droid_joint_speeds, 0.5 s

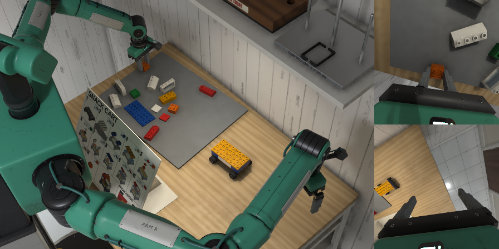R joints 96 55 -93 83 -87 93 -152, 655 -411 321, 0 0 -100, 0 -100 0, 110. L joints 81 68 -116 82 92 -55 -51, 537 557 28, 0 -1 -100, -91 -42 0, 31. Torso joints 728. Base. Camera 116 -1002 1580, 22 59 -78, 90 -42 -6

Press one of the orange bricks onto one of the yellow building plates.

[0.00, 0.00, 0.00, 0.00, 0.00, 0.00, 0.00, 0.00, 0.06, 0.02, 0.02, 0.10, -0.05, -0.09, 0.09, 1.00, 0.000, 0.000, 0.000, 0.000]
